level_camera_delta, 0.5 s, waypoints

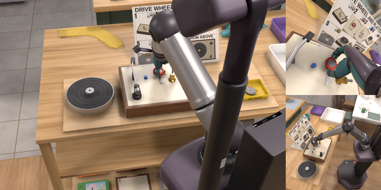R 68 1005 1217, 0 100 0, 10 0 99, 49, tips 15 15 124, 23 79 125, 6 80 125, -10 43 56, -22 42 51. Base. Camera 1112, 0 69 72, 100 0 0

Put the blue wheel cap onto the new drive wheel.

R480455490500500500510t500494500i501505500m500504500r500498506l500498507 B500500500
